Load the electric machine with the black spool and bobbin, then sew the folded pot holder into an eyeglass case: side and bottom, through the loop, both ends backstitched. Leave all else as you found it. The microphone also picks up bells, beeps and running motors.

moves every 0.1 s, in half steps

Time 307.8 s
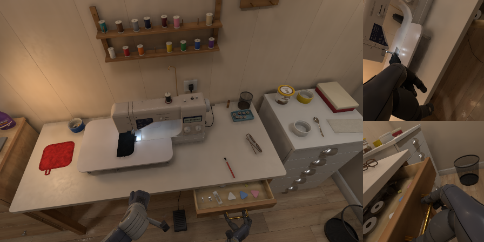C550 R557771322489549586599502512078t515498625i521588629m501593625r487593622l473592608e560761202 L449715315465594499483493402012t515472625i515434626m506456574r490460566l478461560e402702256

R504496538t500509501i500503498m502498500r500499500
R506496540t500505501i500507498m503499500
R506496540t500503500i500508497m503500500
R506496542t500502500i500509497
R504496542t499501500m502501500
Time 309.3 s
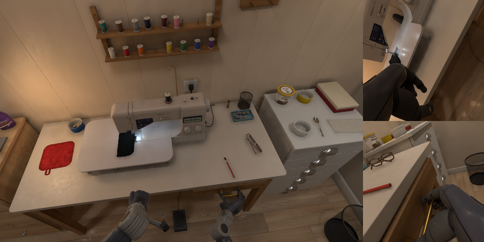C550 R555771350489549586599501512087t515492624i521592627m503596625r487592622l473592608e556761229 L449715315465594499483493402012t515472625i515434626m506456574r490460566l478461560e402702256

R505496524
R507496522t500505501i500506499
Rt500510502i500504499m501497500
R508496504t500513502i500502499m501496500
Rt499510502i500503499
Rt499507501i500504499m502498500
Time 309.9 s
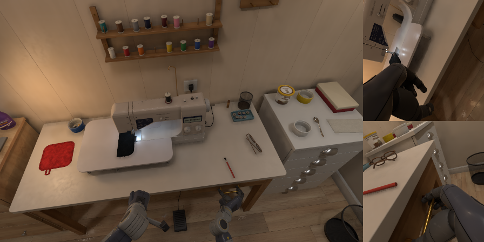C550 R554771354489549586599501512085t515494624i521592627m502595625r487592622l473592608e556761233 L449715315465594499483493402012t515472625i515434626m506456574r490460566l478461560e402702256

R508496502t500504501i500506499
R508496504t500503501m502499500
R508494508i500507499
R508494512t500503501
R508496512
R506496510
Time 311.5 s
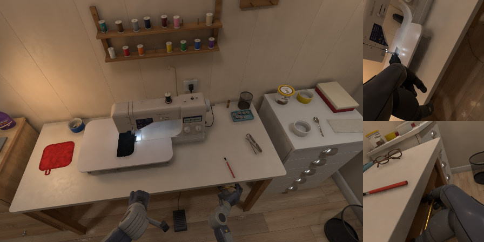C550 R553771360489549586599502512086t516493625i520592627m502596625r487592622l473592608e555759240 L449715315465594499483493402012t515472625i515434626m506456574r490460566l478461560e402702256

R508496510
R508496510t499507501i501505499
R507496514t499505501i501506499m502498501
R502500500500500500500t500504501i501507499m502499501
Rt500503501
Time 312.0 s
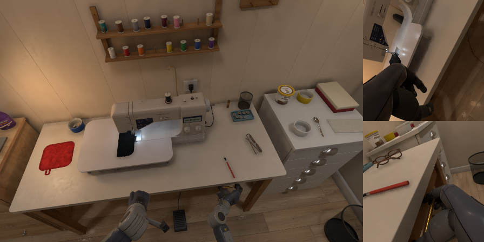C550 R553771361490549586599502511086t515494624i521592627m502597625r487592622l473592608e554758241 L449715315465594499483493402012t515472625i515434626m506456574r490460566l478461560e402702256

hold
Rm501497500
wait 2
R508498500i500505499m501498500
R512496498t500501500i500502500m501499500l500501500
Rt500499500i500501500m500501500r500501500
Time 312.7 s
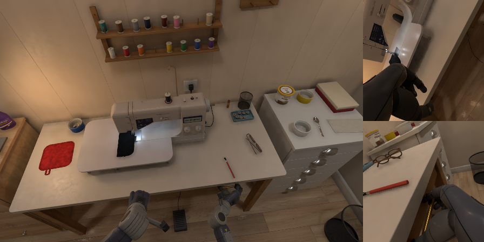C550 R553771361489550586599502512087t516493625i521592627m503597625r487592622l473592608e555759240 L449715315465594499483493402012t515472625i515434626m506456574r490460566l478461560e402702256

R510496498t500499500i500503500m500502500r500502500l500502499
Rt500498500i500506500m500504500r500504500l500503499
Rt500498499i500508499m500505500r500505500l500504498
Rt499491495i501519494m500513497r500516498l500512494
Rt499485492i501533485m501516493r500523493l500518488
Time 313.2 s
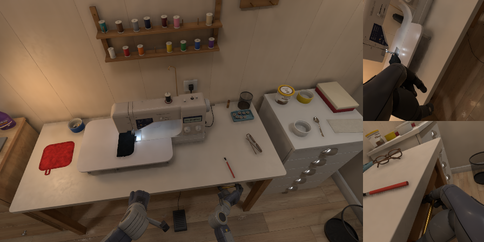C550 R553770361489550586599502512096t516487622i520591628m503604625r487600621l473597606e555759240 L449715315465594499483493402012t515472625i515434626m506456574r490460566l478461560e402702256

Rt501484491i501538480m501517491r500517493l499521485
Rt498491494i501538478r500510494
R522496497t499496497i502538478r500507496
Ri503536480r500505497l499503497
Ri503537481
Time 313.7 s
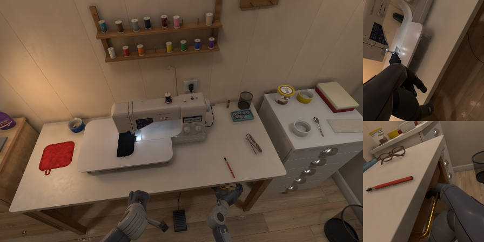C550 R550771361486550586599502515096t515472614i519604618m503621616r487622612l472617593e554759240 L448715315465594499483493402012t515472625i515434626m506456574r490460566l478461560e402702256

R534496493i504537480
R539494475i505539478
R548492456i505539476m501500500
R556492446i506540475
R562490446i506541474
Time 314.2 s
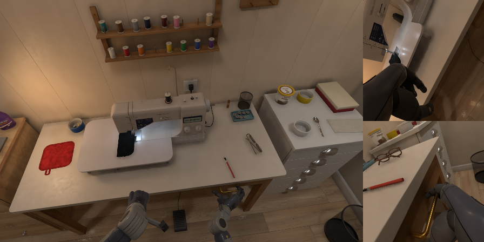C550 R551770354485550585599502516096t515472614i519603620m504622615r487623612l472616593e556761233 L448716315465594499483493402012t515472625i515434626m506456574r490460566l478461560e402702256

R568482445
R574470443i507546472
R578452437i508551470
R575446433i506546473
R546436446i498490509
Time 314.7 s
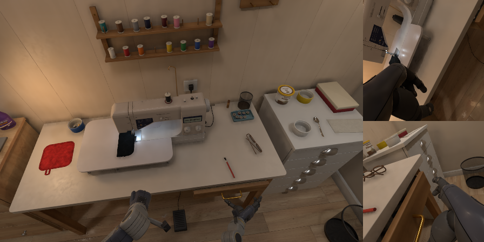C550 R567762338489550586599502511096t515472614i526644596m504622615r487623612l472616593e558762218 L450715315465594500482493402012t515472625i515434626m506456574r490460566l478461560e403702257

R546426454i496481516
R547424468i496481514
R549428480i498490506
R548430490
R546432496
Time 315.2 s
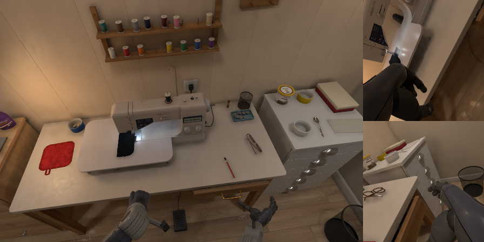C550 R579742331489550586599501512096t515472614i521622614m504622615r487623612l472617593e558762220 L449715315465594499483493402012t515472625i515434626m506456574r490460566l478461560e402702256

R544436498
R542438498
R538442498
R532446499
R528450499
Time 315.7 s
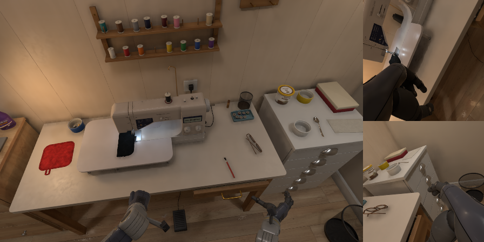C550 R589726331489550586599501512096t515472614i521621614m504622615r487623612l472617593e559760234 L449715315465594499483493402012t515472625i515434626m506456574r490460566l478461560e402702256

R524456497
R514474497
R506490498
hold
hold
Rt501500500
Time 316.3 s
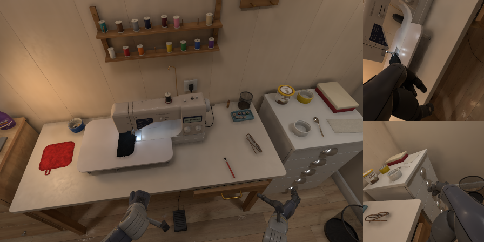C550 R593720331489550586599501511096t515472614i521621614m504622615r487623612l472617593e561759240 L449715315465594499483493402012t515472625i515434626m506456574r490460566l478461560e402702256

Rt517511505i501504498m500502500
Rt548538505i502511493m500507499r499504499l499502498
Rt562569491i504512492m500521494r498509496l496503497
Rt545590469i504516487m500527488r496517490l491507493
Rt501590458i503511490m500518490r496517488l491504495
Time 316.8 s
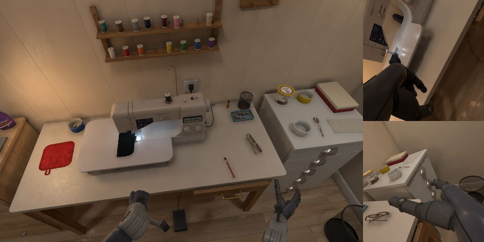C550 R593720331489550586599501511073t586555598i526639602m504648607r484637604l466620589e561759240 L449715315465594499483493402012t515472625i515434626m506456574r490460566l478461560e402702256

Rt476563469i502508492m500507495l493502497
Rt479530485i501502497m500503497r499502498l496502497
Rt490506500i497490510m500495505r500497502l498502497
Rt493486511i490461527m499458522r501477515l499495504
Rt485472514i491429529m500411508r504427515l505460516
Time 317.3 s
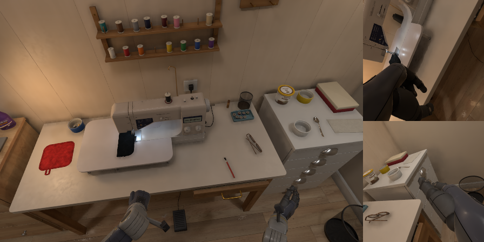C550 R593720331489550586599501511014t558592586i519618618m503623622r483626611l461615594e561759240 L449715315465594499483493402012t515472625i515434626m506456574r490460566l478461560e402702256

Rt474461506i495423515m502407469r507405478l513427497
Rt469460494i499449502m503442450r506430451l515432467
Rt478472492i500479497r503474456l503464458
Rt487484494i500493498l505493473
Rt495496497i500496499m500499497r500500494l503500490
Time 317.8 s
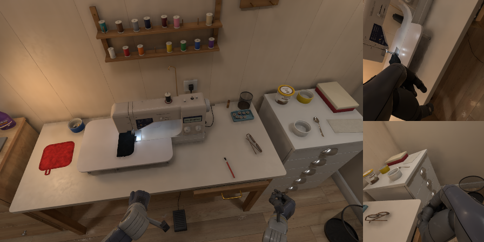C550 R593720331489550586599501511000t524545582i517551625m506544575r490540568l476539562e561759240 L449715315465594499483493402012t515472625i515434626m506456574r490460566l478461560e402702256

R500502500t498498499i500497499l502500496
R500516500t499499499i500498499m500500499
R500532500t498499498
R498540500
R498544500i500498500
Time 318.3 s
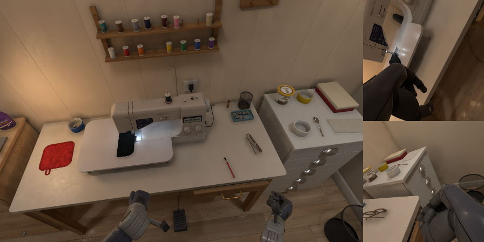C550 R592727332489550586599501512000t521544580i517548624m506544574r490540566l478539560e560760234 L449715315465594499483493402012t515472625i515434626m506456574r490460566l478461560e402702256

R498552502
R498558506i500499500
R498560510i500501501
R498562512
R497566514
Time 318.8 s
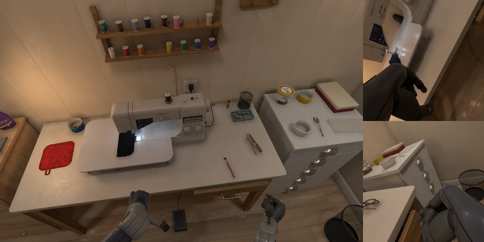C550 R592744335489550586599501511000t521544580i518546624m506544574r490540566l478539560e558762224 L449715315465594499483493402012t515472625i515434626m506456574r490460566l478461560e402702256

R493566514
R493566514504502500500
R495564516506504500500
R497562516510506500500
R499556516512508500500
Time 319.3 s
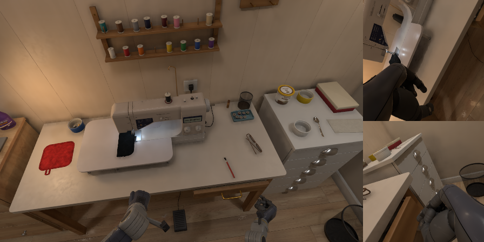C550 R591762340492545589600501508000t521544580i518546624m506544574r490540566l478539560e557762218 L449715315465594499483493402012t515472625i515434626m506456574r490460566l478461560e402702256

R499550516512506500500
R497544518512506500500
R497540516510506500500
R499532514508506502500
R500520508506504502500
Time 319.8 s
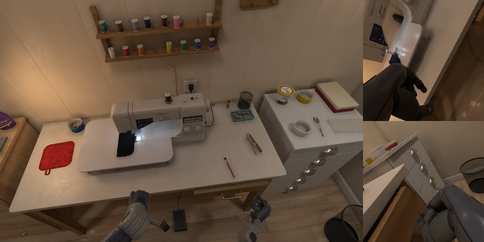C550 R590772344497537593600500503000t521544580i518546624m506544574r490540566l478539560e557762219 L449715315465594499483493402012t515472625i515434626m506456574r490460566l478461560e402702256

hold
R500498498
hold
R500498500
R498498510
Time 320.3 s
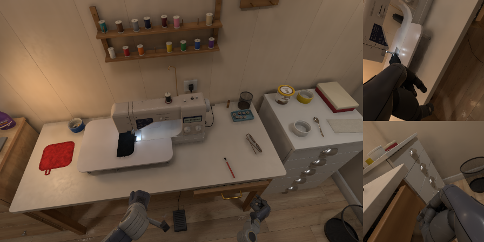C550 R590773345497536593600500503000t521544580i518546624m506544574r490540566l478539560e557762219 L449715315465594499483493402012t515472625i515434626m506456574r490460566l478461560e402702256

R499498520
R499498524
R499500524
R497498524
R497498524
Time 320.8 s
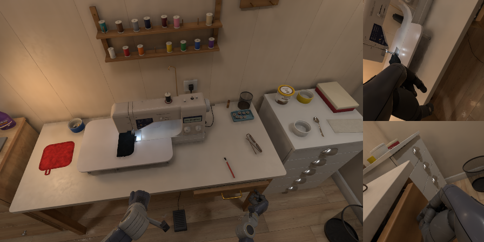C550 R589773352498536593600500502000t521544580i518546624m506544574r490540566l478539560e557762226 L449715315465594499483493402012t515472625i515434626m506456574r490460566l478461560e402702256

R497498524
R495498526
R495498526
R497498526i499503501
R497496526
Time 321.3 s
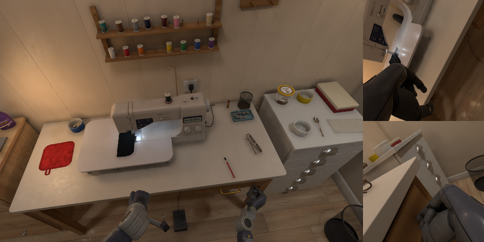C550 R588773359497536593600500503000t521544580i517546624m506544574r490540566l478539560e557761232 L449715315465594499483493402012t515472625i515434626m506456574r490460566l478461560e402702256

R497496524
R501498514i499503501
R500498504
hold
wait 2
R502500504
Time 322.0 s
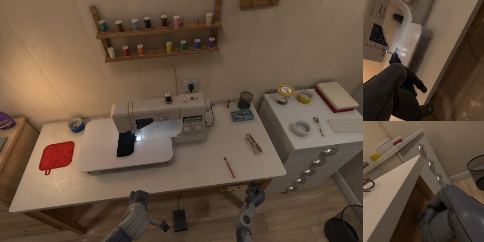C550 R588773361497536593600500503000t521544580i517548625m506544574r490540566l478539560e557760236 L449715315465594499483493402012t515472625i515434626m506456574r490460566l478461560e402702256

R500500506
R500500508
R500500508
R500500508i499503501
R498500506
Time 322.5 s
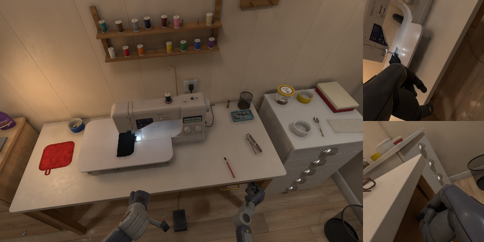C550 R588773363497536593600500503000t521544580i517548624m506544574r490540566l478539560e557759237 L449715315465594499483493402012t515472625i515434626m506456574r490460566l478461560e402702256

R498500506
R500500508
R500498508
R500498508
R500500508
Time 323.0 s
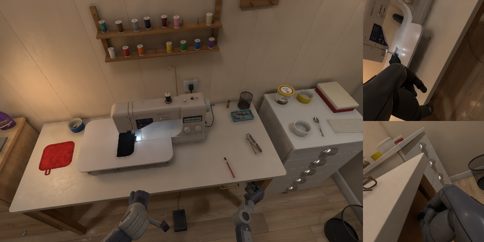C550 R588773365497536593600500503000t521544580i517548625m506544574r490540566l478539560e557759239 L449715315465594499483493402012t515472625i515434626m506456574r490460566l478461560e402702256

R500500508i500502500
R498498508
R498498508i500501500
R496498510
R500500500500500500500
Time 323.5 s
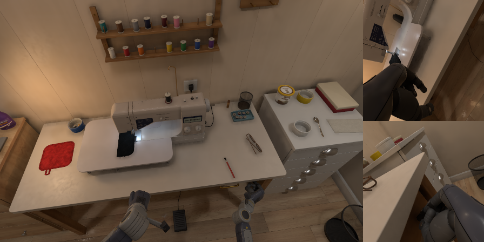C550 R588773366498536593600500502000t521544580i517547624m506544574r490540566l478539560e558758241 L449715315465594500483493402012t515472625i515434626m506456574r490460566l478461560e402702256

R498498498500498500500
hold
R498498500
hold
Ri500499500
hold
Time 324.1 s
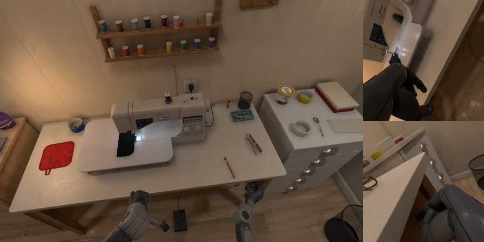C550 R588773366497536593600500503000t521544580i517549625m506544574r490540566l478539560e557759240 L449715315465594499483493402012t515472625i515434626m506456574r490460566l478461560e402702256

R499496484 L496500496
R501496462i500499499 L492500492502498498500e488494488
R506496448i500499500 L488500490e479490483
R506494446 L486502489502498498500e479492483
R506496454i500501500 L488504490502498498500e483500483
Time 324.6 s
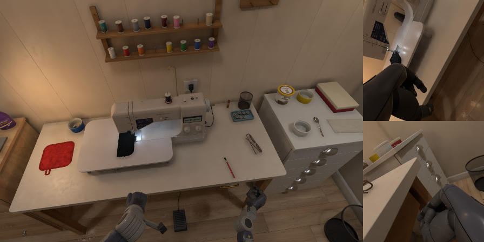C550 R588772356497536593600500503000t521544580i517548624m506544574r490540566l478539560e557761231 L446716313466594500484494401012t515472625i515434626m506456574r490460566l478461560e398701253

R507496462 L488502490504498498500
R505496472500496496500i500501500 L488504490
R501496480498490490500i500498500 L486506489502498498500
R499492484496486488500 L486502491502498498500
R499492484496486488500i500499500 L486502491502498498500
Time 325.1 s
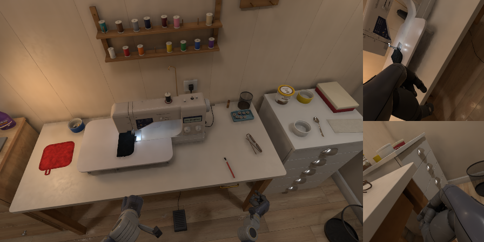C550 R589771349493538592599495509000t521544580i517547624m506544574r490540566l478539560e557762222 L443717311468595502485497401012t515472625i515434626m506456574r490460566l478461560e395703249

R499492484495486486500i500501500 L484502489504498498500
R499492484495486486500 L483504487504498498500
R497492484495486486500 L481504487502498498500
R497490486495486486500i500502501 L481504487502498496500
R495490484495484486500i500502501 L481504487502498496500
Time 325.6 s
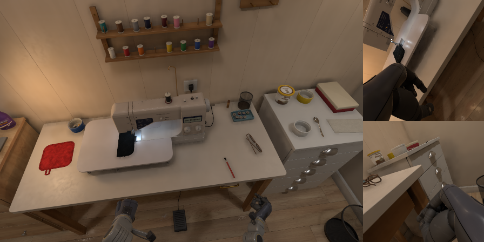C550 R588769345487544589596483523000t521544580i518546624m506544574r490540566l478539560e557762217 L438718308471596504487500401012t515472625i515434626m506456574r490460566l478461560e392707243

R493490484495482486500 L483504487504498498500
R493490486493482484500 L483504487504496498500
R492490488493482484500 L481504487504496498500
R492490488493482484500 L479506487504498498500
R492488488493482482500 L477506485504498496500e487512470
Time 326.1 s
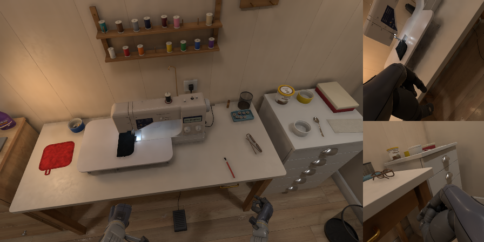C550 R586767341479551583587471540000t521544580i518547624m506544574r490540566l478539560e556762213 L433720305473596507490504401012t515472625i515434626m506456574r490460566l478461560e390711235

R492488488493480482500 L477504485502496496500e487510470
R490488490493480482500 L479504487504496498500
R490488490493480480500 L479506487504498498500
R488490490493478480500 L477508485504498496500
R488490492493478480500 L475506485504496496500
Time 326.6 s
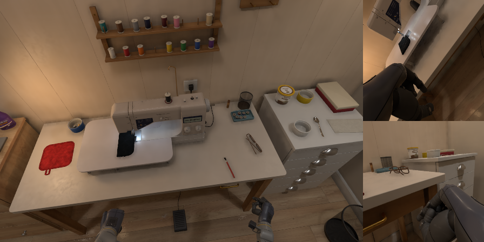C550 R583764339474561575572460557000t521544580i518547624m506544574r490540566l478539560e556762212 L426722301476597509493508401012t515472625i515434626m506456574r490460566l478461560e388716226

R488488494493478480500 L475506483504496496500
R488490494491478478500 L475506483504496496500
R488488492491478478500 L475506483504496498500
R488490492493478480500 L475506483504498498500
R488492492493476480500 L475506483504498496500
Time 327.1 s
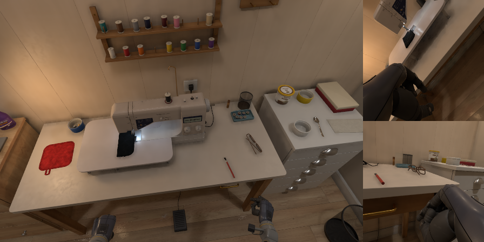C550 R579762337472570566552453572000t521544580i518547624m506544574r490540566l478539560e556762214 L420724298479597512496511401012t515472625i515434626m506456574r490460566l478461560e388722216

R488492492491476478500 L473506483504496496500
R490490492493478480500 L475506485504496496500
R492494494495484486500 L484504489504498498500e501510474
L494500494e500500488
hold
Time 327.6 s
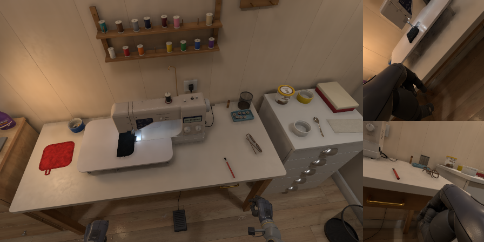C550 R576761335473578556529451582000t521544580i518547624m506544574r490540566l478539560e557763218 L414725294481597515499515401012t515472625i515434626m506456574r490460566l478461560e389726209

hold
hold
hold
R496496496496490492500 L490502490502498498500
R490492494493482482500 L477506483504496496500
